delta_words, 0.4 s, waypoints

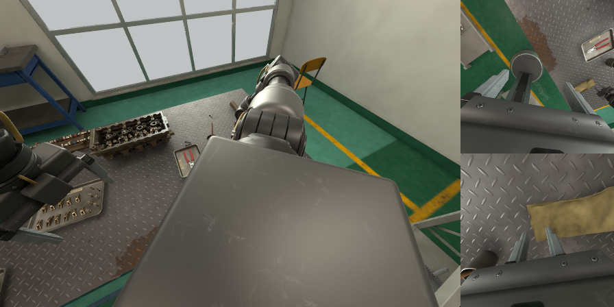R 70 751 607, 0 100 0, 59 0 -81, 35. L -288 300 103, 0 100 0, 32 0 95, 110. Camera 832, 0 79 61, 100 0 0

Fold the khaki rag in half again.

R left 2 down 67 cw 1 L right 0
